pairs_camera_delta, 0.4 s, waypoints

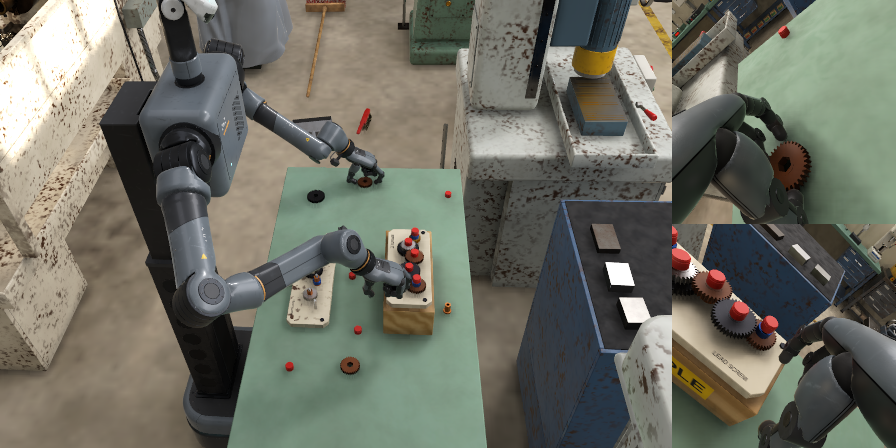R 129 170 1525, 5 71 70, 100 -6 -1, 43, tips 17 6 120, 27 87 121, 6 44 75, -13 40 67. L 100 -142 2072, 6 71 70, -100 9 -1, 35, tips 17 -11 112, 27 -81 114, 6 -43 75, -13 -40 66. Base. Camera 1358, -5 -71 -70

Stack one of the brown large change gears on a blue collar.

R: position x=+1 y=+0 z=+1 rotation rx=+0.0 ry=-0.1 rz=+0.1 grip=+1 thumb thumb_x=+0 thumb_y=+0 thumb_z=+0 index index_x=+0 index_y=+0 index_z=+0 middle middle_x=+0 middle_y=+0 middle_z=+0 ring ring_x=+0 ring_y=+0 ring_z=+0 | L: position x=-2 y=+3 z=+5 rotation rx=+0.1 ry=-0.2 rz=+0.1 grip=-8 thumb thumb_x=+0 thumb_y=-4 thumb_z=-3 index index_x=+0 index_y=+4 index_z=-4 middle middle_x=+0 middle_y=+0 middle_z=+0 ring ring_x=+0 ring_y=+0 ring_z=-1 | base forward=+0 left=+0 turn_left=+0.0
